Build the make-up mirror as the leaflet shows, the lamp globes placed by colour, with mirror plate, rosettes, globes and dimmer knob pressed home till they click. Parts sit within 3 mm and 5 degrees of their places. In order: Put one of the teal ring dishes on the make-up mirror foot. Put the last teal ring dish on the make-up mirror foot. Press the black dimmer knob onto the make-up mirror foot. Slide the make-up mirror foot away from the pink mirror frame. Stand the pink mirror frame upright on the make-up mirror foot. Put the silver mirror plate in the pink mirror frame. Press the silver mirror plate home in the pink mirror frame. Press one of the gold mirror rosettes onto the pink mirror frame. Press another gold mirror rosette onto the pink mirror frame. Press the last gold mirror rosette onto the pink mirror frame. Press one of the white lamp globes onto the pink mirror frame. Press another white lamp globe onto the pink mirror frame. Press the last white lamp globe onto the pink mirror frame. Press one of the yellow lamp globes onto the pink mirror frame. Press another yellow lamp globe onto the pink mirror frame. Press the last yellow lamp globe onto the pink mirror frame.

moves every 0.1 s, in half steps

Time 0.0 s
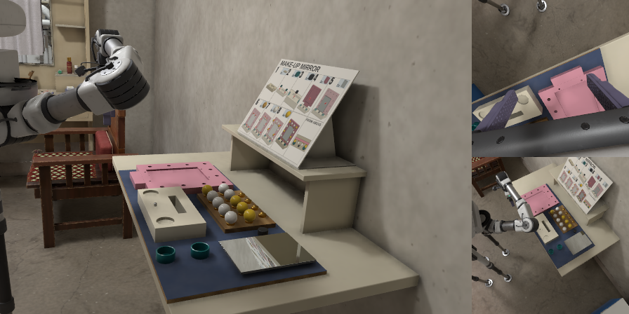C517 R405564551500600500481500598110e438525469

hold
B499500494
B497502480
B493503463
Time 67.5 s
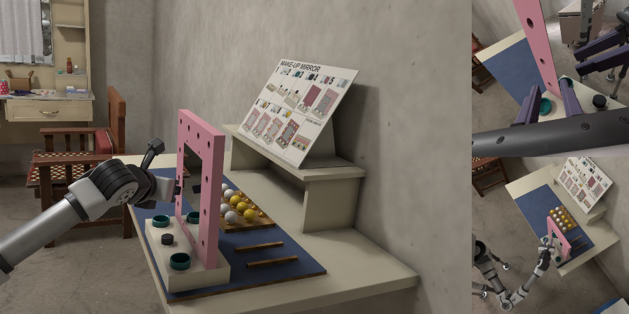C517 R466582466525538589596499474031e381598368

R487498512492470503500
R492500506497484502500
R497500502
R500502500500500500500
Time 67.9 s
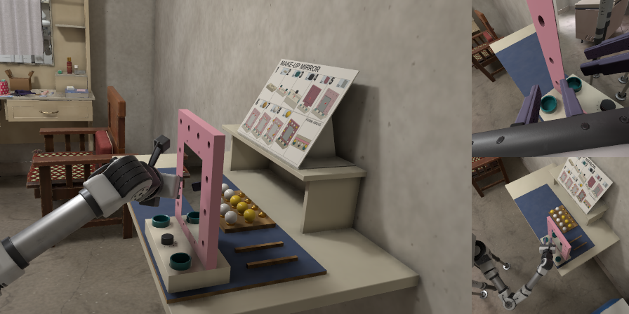C517 R464581467515540590599500484031e386596369

hold
R500500500
B498504500
B495511500
B491519500
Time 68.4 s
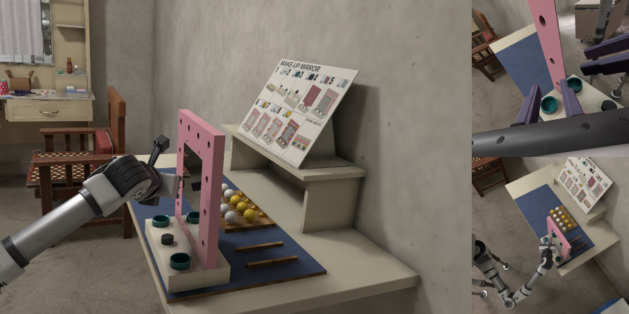C517 R464582468515540590599500483031e386596371

B487526500
B484532499
B482537499
B481539499
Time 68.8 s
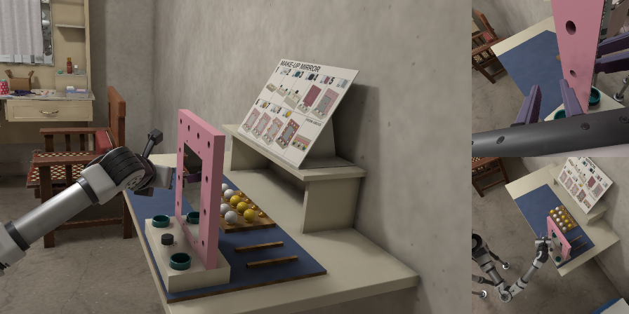C517 R458581481515540590599500483031e380596384

B481540500
B481539500
B483536500
B485532499
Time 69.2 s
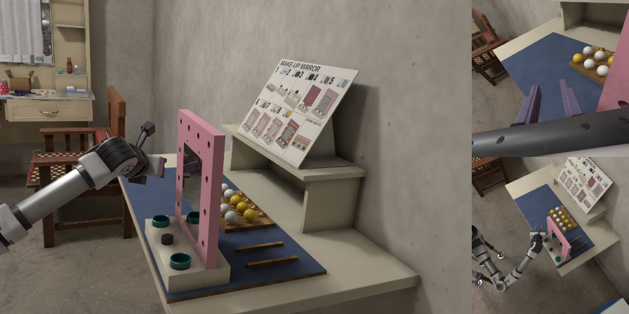C517 R450581498515541590599500483031e372596401

B488526499
B490519500
B494511500
B498505500
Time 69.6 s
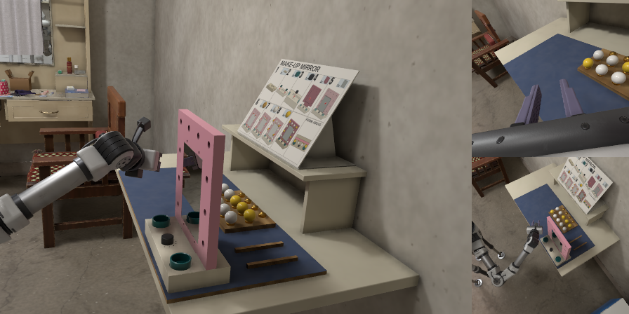C517 R446581507516541590599500483031e368596410

B501504500
B501509500
B501515500
B502521500
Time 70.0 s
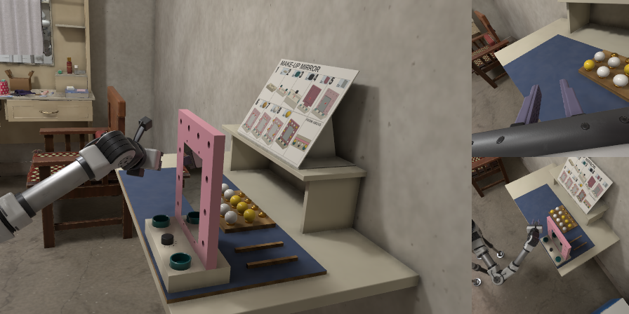C517 R447581510516540590599500483031e369596413

B503527500
B503531500
B503535500
B504538500
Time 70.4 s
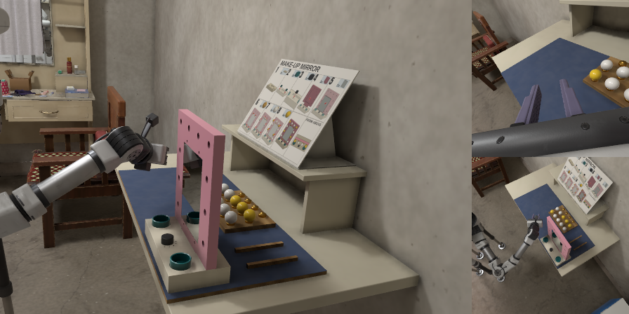C517 R449581523516540590599500483031e371596425

B504541500
B504542500
B504543500
B505543499
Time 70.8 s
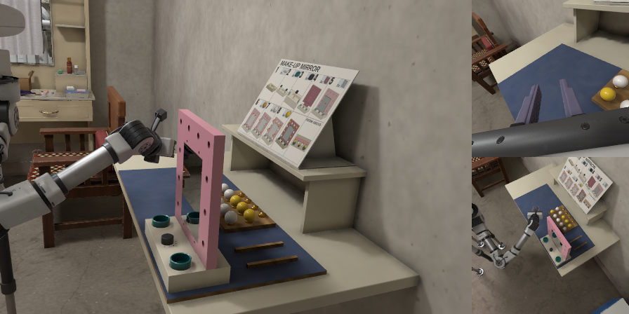C517 R451581540516540590599500483031e373596443

B505542499
B504541500
B504538500
B503535500
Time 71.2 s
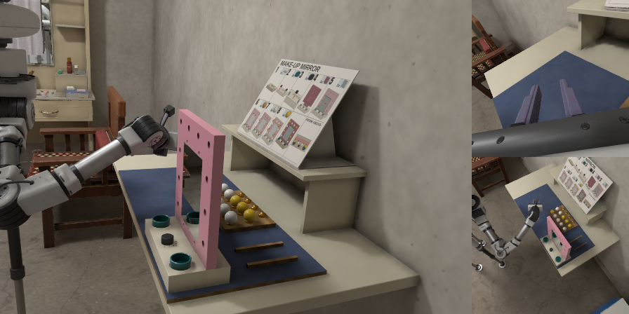C517 R454581558516541590599500483031e375596460

B503531500
B503527500
B503522500
B502516500
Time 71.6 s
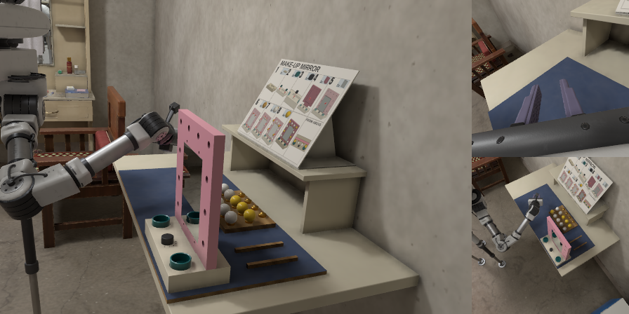C517 R456582569516541590599500483031e377596472

B501510500
hold
hold
hold
